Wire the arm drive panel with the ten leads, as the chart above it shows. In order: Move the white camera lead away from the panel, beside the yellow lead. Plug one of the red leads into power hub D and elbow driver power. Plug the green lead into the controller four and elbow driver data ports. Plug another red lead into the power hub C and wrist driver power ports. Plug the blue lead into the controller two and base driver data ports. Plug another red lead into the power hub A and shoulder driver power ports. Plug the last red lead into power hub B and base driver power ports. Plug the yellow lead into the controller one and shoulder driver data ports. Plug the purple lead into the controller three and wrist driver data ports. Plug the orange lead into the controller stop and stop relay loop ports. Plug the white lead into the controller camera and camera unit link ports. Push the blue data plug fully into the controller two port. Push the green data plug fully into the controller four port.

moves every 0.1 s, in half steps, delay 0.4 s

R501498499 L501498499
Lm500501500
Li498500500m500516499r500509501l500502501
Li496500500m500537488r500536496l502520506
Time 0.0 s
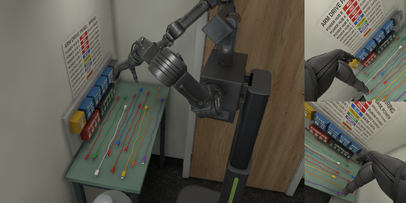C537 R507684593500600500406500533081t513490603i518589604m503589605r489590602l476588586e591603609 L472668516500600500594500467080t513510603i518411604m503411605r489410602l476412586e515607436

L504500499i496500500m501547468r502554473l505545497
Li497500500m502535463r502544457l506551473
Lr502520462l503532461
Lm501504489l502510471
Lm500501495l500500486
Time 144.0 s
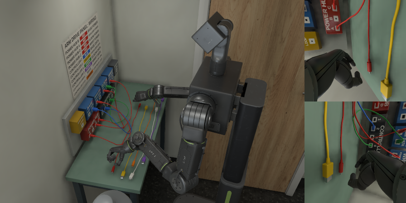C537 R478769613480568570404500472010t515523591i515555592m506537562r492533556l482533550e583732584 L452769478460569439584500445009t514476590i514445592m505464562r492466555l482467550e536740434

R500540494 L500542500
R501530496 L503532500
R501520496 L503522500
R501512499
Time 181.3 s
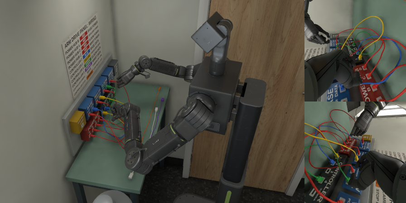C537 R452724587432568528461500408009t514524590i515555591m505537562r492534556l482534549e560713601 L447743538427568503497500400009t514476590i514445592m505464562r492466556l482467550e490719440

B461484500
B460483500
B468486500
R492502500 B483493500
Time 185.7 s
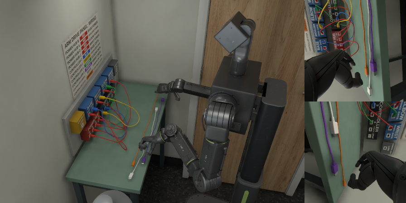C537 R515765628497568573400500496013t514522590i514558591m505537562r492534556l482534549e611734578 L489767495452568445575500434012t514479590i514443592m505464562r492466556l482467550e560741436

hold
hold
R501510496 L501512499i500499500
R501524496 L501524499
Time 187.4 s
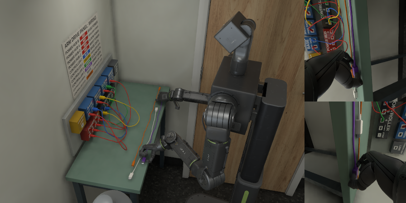C537 R516780628499568573400500498012t514522590i514557591m505537562r492534556l482533550e609737572 L490780495454568443578500437012t514478590i514442592m505464562r492466556l482467550e565741440

R503502497t501506496i502491495m500500498r500500498l500500498 Lt501492496i502511495m500500498r500500498l500500498
R503498497t502513493i503487492m500500497r500500497 L501496499t502486493i503515492m500500497
R503492497t502514493i502487493l501500498 L501486499t502485493i503515492r500500497l501500498
R501484496t502516493i502486494m500500497r500500497l501500498 L501474501t502484492i503515492m500500497l501499498
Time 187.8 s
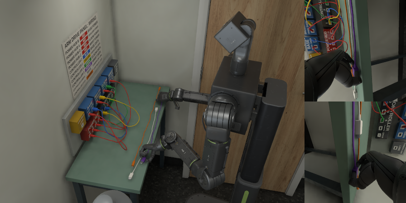C537 R516780628498568573400500498007t514526590i515554592m505537562r492533556l482533550e609737572 L490780495454568443578501437007t514474590i514445592m505464562r492466556l482467550e565741440

R501474496t502514494i502488495 L501460504t502488494i502511495m500500497r500500498
R500464494t501509496i501492497m500500497r500500498l500500498 L503446508500502500500t501493496i501507497r500500498l500500498
R499456490t501507497i501494498r500500498l500500498 L504436513500504500500m500500497r500500498l500500498
R499448487m500500497r500500498 L506434514499514501500r500500498
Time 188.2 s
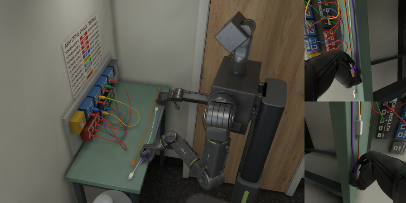C537 R516780628499568573400500498006t514526590i515552590m505537559r492533553l482533548e609737572 L490780495454568443578500437005t514474590i515449591m506464560r492466554l482467548e565742440

R499442484503500500500r500500498l500501498 L506438514497524503500m500500497r500500498l500500498
R499432484508500500500i501494497m500500498r500501498 L506438514497534506500
R499424484513500499500 L504436516497540506500t501492497m500499498r500499498l500499498e487496465
R497422486514500500500 L504436516497542506500l500499499e494496469
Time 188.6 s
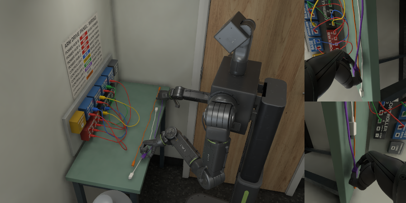C537 R516776627499568573400500498006t514526590i515551591m505537556r492533551l482533546e610737573 L490773497454568444577500436005t514474590i515449591m506464556r492466551l482467546e565742441

R499426487516500501500m500501499r500501499l500501499 L504440516497542506500t501491496i501508496m500499499e491496472
R499434490516500501500 L504446513497538506500t501489495i501510495r500499499l500499500
R500442492514500500500 L504452513497534506500t501487494i502511494
R500450492511500500500r500501499 L503458508497528506500t501489495i502510495
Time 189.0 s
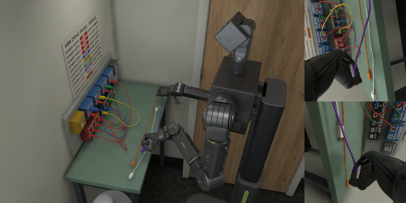C537 R516764625499565576400501498006t514526590i515551591m505537554r492534548l482534544e611736574 L491762500443566452564500423006t514475590i515449591m506463553r492466548l482466543e563741436

R501458493508502500500 L503466508499524504500t501493497i501506497r499499499l500500499
R500466494507500501500 L503472506499518501500
R501474496506500500500 L503478503499514501500
hold
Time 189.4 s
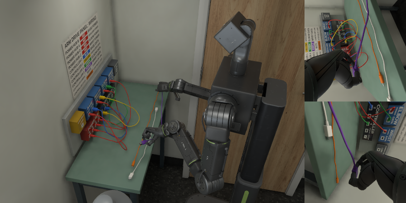C537 R515755624498560580400500498006t514526590i515551591m505538553r492535548l482535543e611736574 L491754502433564462549500413006t514474590i515449591m506462553r492465548l482465543e562740432

hold
hold
hold
B501500499
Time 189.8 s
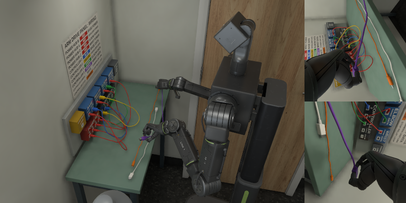C537 R515749623499557582400500498006t514526590i515551591m505538553r492535547l482535543e611736574 L491749504428563470539500408006t514475590i515449591m506462553r491464547l482465542e558740430

B509498495
B522494488
B535490480
R490506507 B542488476
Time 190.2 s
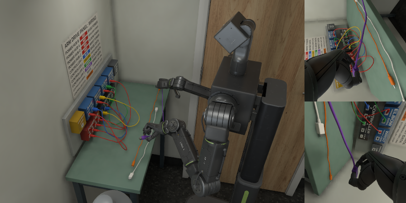C537 R515748623499556583400500498006t514526590i515551591m505538553r492535547l482535543e610736574 L491748504428562471537500407006t515475590i515449591m506462553r491464547l481465542e558739429

B541488476
B533491481
B519495489
Rt502507496r499501500
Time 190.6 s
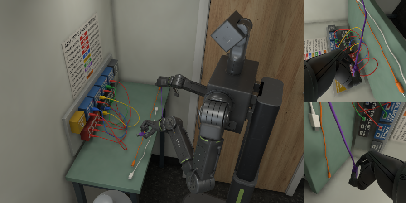C537 R514747629501555583400500501006t514526590i515551591m505538553r492535547l482535543e606736579 L486748511426562473534500406006t515475590i515449591m506462553r491464547l481465542e549739435

hold
hold
hold
hold
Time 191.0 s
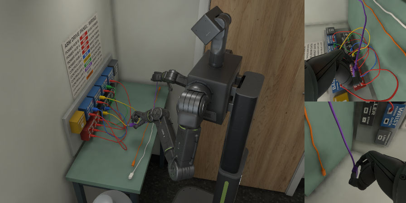C537 R508749645506556582400501507006t514526590i515551591m505538553r492535547l482535543e600736587 L474749529425563477529499404006t515475590i515449591m506462553r491464547l481465542e535739447

hold
hold
hold
L503498497
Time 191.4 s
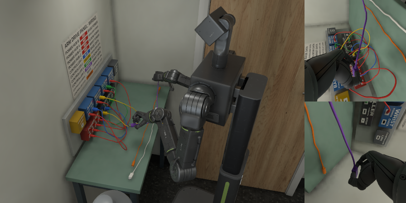C537 R510748643506556583400500507006t515526590i515551591m505538553r491536547l482535543e600736587 L476748527425562477529500404006t515475590i515449591m506462553r491464547l481465542e535739447

hold
hold
hold
hold
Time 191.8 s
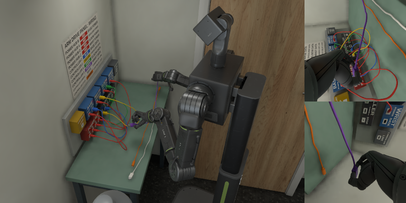C537 R509748644506556583400500507006t515526590i515551591m505538553r491536547l482535543e600736587 L475748527425562477529500404006t515475590i515449591m506462553r491464547l481465542e535739447

hold
R487494496500498500500 L493494504500502500500
R472490494501494501500 L483490514500506500500
R446482492503490500500 L468482527501508501500
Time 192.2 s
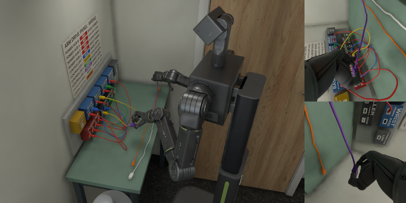C537 R509748644506556583400501507006t515526590i515551591m505538553r491536547l482535543e600736587 L475748528425562477529500404006t515475590i515449591m506462553r491464547l481465542e535739447

R426476489503486500500 L456476538500512503500
R408470485503484500500 L444468551500516503500
R392464480503480500500t501508496 L438464562500520503500
R384460472504474501500t501510495i501492497 L444468576500522503500t501491496i502508496
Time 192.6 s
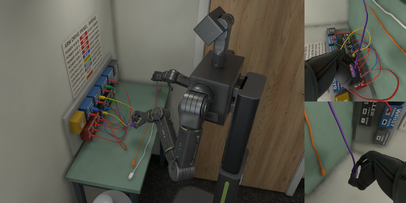C537 R507748643505556583400500505006t515526590i515551591m505538553r491536547l482535543e597736588 L473747529425562478527500404006t515475590i515449591m506462553r491464547l481465542e532739449

R383458459506470503500t501512494i501491496 L458478588501522504500t501489495i502510495
R391456439506464503500t501513493i502489495 L476490600500522506500t501487494i502511494
R402456422506458503500t501515492i502488493 L495498607501520507500t501486493i502512493e453484569
R414458411506456503500t502516491i503486492 L504504609501520507500t502484492i503514492e451480567
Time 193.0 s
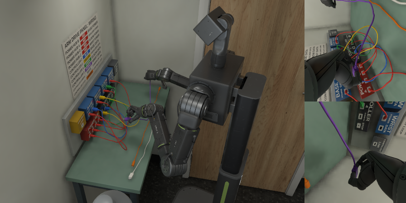C537 R494744642499554584400501498006t515526590i515551591m505538553r491536547l482535543e588735591 L466744536423561483521500402006t515475590i515449591m506462553r491464547l481465542e525739454

R422460411506456503500 L509506605501518507500t502483491
R432466418506460503500t502518490i503485492 L507506592501516504500i502516491
R440470429506466503500 L506506576501514504500
R455478444503472503500 L506504559500512503500
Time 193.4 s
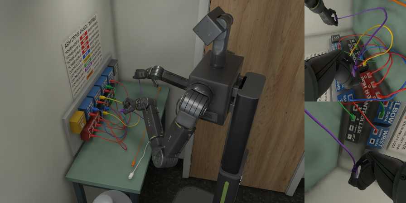C537 R476738634484552584402501481006t515526590i515551591m505538553r491536547l482535543e576733593 L460741551420559492510500400006t514474590i516449591m506462552r491464547l481465542e516737464

R469484458501480501500 L506502542
R482490473 L504500524501506501500
Rt502515491i502486492 L503500511t502487494i502512494
Rt501510495i501490496m500500499r500500499 Lt502492496i501507496
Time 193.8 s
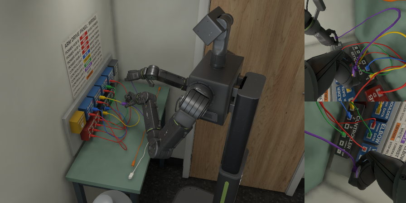C537 R463732621466549580408501460006t515526590i516552592m505538553r491536547l482535543e570730595 L461742567418557499501500400006t514474591i515449591m506462552r491464547l481465542e511734474

Rt501508496i501493497
hold
hold
hold
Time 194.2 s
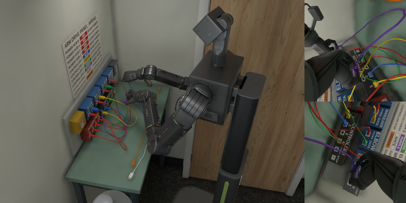C537 R459730616459548578412500453006t515527590i515552592m505538553r491536547l482535543e568729596 L461743573417556502498500400006t514474591i517449592m506462552r491464547l481465542e510733478

Re496506487
Re493516462
R501496496e486526435
R503498497501500501500e481530417
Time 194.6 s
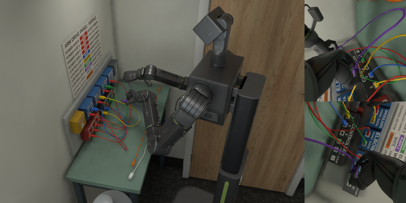C537 R459730616459548577412500453006t515526590i515552592m505538552r491536547l482535543e567729596 L461743573417556502497500400006t515475591i516449591m506462552r491464547l481465542e510733478

Re480526418
Rt501510495i501491496m500500501
Rt501509495i501492496
Rt501508496i501493497 L501498499
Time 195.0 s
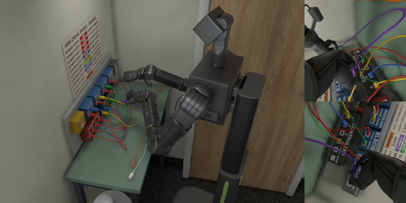C537 R459730616458548577412500452006t515526590i515552592m505538552r491536547l482535543e567731592 L461743573417556502497500400006t515475591i516449591m506462552r491464547l481465542e511733478

hold
R501498499
hold
hold
